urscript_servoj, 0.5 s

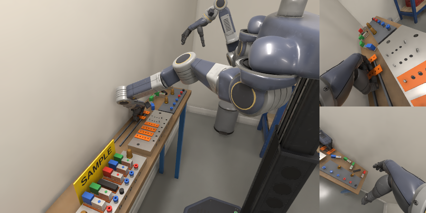R joints 78 70 -28 105 71 -116 3, 375 -434 324, 0 0 -100, 100 0 0, 96, tips 15 -12 123, 21 106 124, 4 106 125, -13 107 122, -28 104 102. L joints -41 79 119 46 -58 -69 -116, 555 -88 -8, 7 -8 -99, 0 100 -8, 11, tips 17 -28 107, 18 -63 108, 7 -44 74, -10 -40 66, -21 -39 60. Torso joints 676. Base. Camera 156 661 581, 30 -80 -52, -93 -36 2
servoj([1.3608, 1.2188, -0.4938, 1.8412, 1.2461, -2.0212, 0.0603]) # right
rq_move(0) # right
set_thumb([0.015, -0.012, 0.123]) # right
set_index([0.021, 0.106, 0.124]) # right
set_middle([0.004, 0.106, 0.125]) # right
set_ring([-0.013, 0.107, 0.122]) # right
set_little([-0.028, 0.104, 0.102]) # right
servoj([-0.7094, 1.3838, 2.0842, 0.7963, -1.0116, -1.2029, -2.0191]) # left
rq_move(227) # left
set_thumb([0.017, -0.028, 0.107]) # left
set_index([0.018, -0.063, 0.108]) # left
set_middle([0.007, -0.044, 0.074]) # left
set_ring([-0.010, -0.040, 0.066]) # left
set_little([-0.021, -0.039, 0.060]) # left
set_torso([0.676])
set_base([0.000, 0.000, 0.0000])

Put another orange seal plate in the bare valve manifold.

servoj([-0.7090, 1.3852, 2.0826, 0.7971, -1.0127, -1.2049, -2.0177]) # left
rq_move(255) # left
set_thumb([0.018, -0.032, 0.105]) # left
set_index([0.019, -0.059, 0.106]) # left
set_middle([0.007, -0.044, 0.068]) # left
set_ring([-0.010, -0.040, 0.062]) # left
set_little([-0.020, -0.039, 0.056]) # left
set_base([0.000, 0.000, -0.0001])
